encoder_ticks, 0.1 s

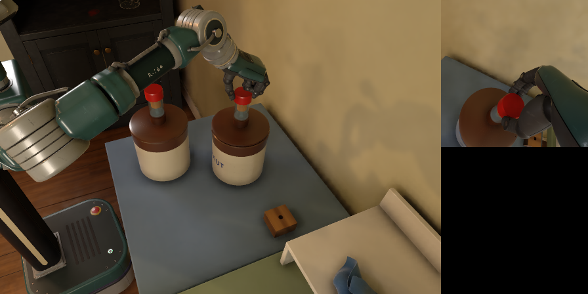R joints -18 129 32 86 112 -64 34, 565 -338 1028, 4 11 -99, 98 -22 2, 37, tips 15 21 124, 23 72 125, 6 73 126, -10 43 56, -22 42 51. Torso joints 446. Camera 201 -848 1491, 35 59 -72, 87 -50 1
1844,3514,2417,3030,3327,1320,2430,37,15,21,124,23,72,125,6,73,126,-10,43,56,-22,42,51,446

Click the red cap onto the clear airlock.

1845,3511,2414,3036,3323,1323,2433,21,17,43,119,22,61,122,6,64,123,-10,43,56,-21,42,51,446
